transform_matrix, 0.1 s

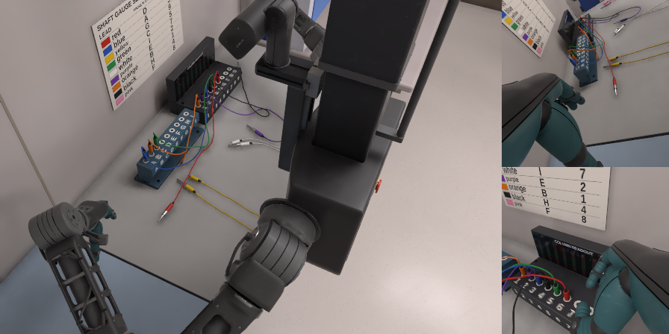R 537 -594 176, -14 54 -83, 97 26 0, 12, tips 18 27 106, 17 67 108, 6 43 74, -10 41 66. L 445 287 226, 0 0 -100, -34 94 0, 96, tips 15 12 123, 21 -106 124, 4 -106 125, -13 -107 122. Base. Camera -86 666 1148, 26 -60 -76, -90 -43 3
right matrix: -0.216 0.966 -0.139 0.537 0.802 0.257 0.539 -0.594 0.556 0.005 -0.831 0.176; gripper: 0.012; thumb: 0.018 0.027 0.106; index: 0.017 0.067 0.108; middle: 0.006 0.043 0.074; ring: -0.010 0.041 0.066
left matrix: -0.939 -0.345 0.001 0.445 -0.345 0.939 0.002 0.287 -0.001 0.002 -1.000 0.226; gripper: 0.096; thumb: 0.015 0.012 0.123; index: 0.021 -0.106 0.124; middle: 0.004 -0.106 0.125; ring: -0.013 -0.107 0.122
base: 0.000 0.000 0.000

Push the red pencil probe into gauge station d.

right matrix: -0.345 0.914 -0.212 0.511 0.781 0.405 0.475 -0.579 0.520 -0.002 -0.854 0.197; index: 0.017 0.066 0.108
left matrix: -0.939 -0.345 0.000 0.444 -0.345 0.939 0.003 0.287 -0.001 0.002 -1.000 0.225
